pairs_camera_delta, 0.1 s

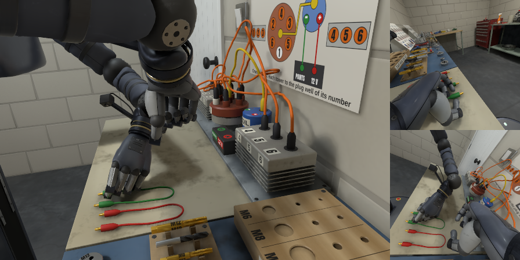R -57 15 445, -11 91 39, 13 -38 92, 12, tips 17 28 106, 17 66 108, 6 44 74, -10 40 66, -21 39 60. L -182 136 552, -42 90 15, -14 -22 96, 10, tips 17 -29 106, 18 -65 107, 6 -44 74, -10 -40 66, -22 -39 60. Base. Camera 321, -6 -93 -37

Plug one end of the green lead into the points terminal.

R: position x=+0 y=+0 z=+0 grip=+1 thumb thumb_x=+0 thumb_y=-1 thumb_z=+0 index index_x=+0 index_y=+0 index_z=+0 middle middle_x=+0 middle_y=+0 middle_z=-1 ring ring_x=+0 ring_y=+0 ring_z=+0 little little_x=+0 little_y=+0 little_z=+0 | L: position x=+0 y=+4 z=+1 rotation rx=+0.0 ry=+0.0 rz=-0.1 grip=+1 thumb thumb_x=+0 thumb_y=+0 thumb_z=+0 index index_x=+0 index_y=+0 index_z=+0 middle middle_x=+0 middle_y=+0 middle_z=+0 little little_x=+0 little_y=+0 little_z=+0
